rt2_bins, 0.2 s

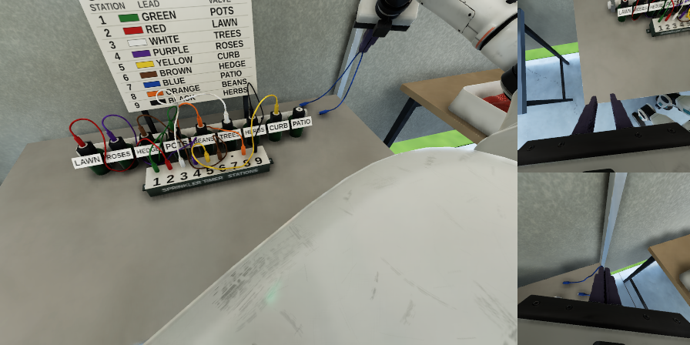R 455 -779 244, 40 -54 -74, -80 -59 0, 1. L 428 367 270, 31 -15 -94, -43 -90 0, 32. Base. Head -41 50. Camera 128 -51 495, 48 -43 -76, -66 -75 0

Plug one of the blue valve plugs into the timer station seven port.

0 111 150 154 128 128 128 255 128 128 128 128 128 128 192 128 128 128 128 128
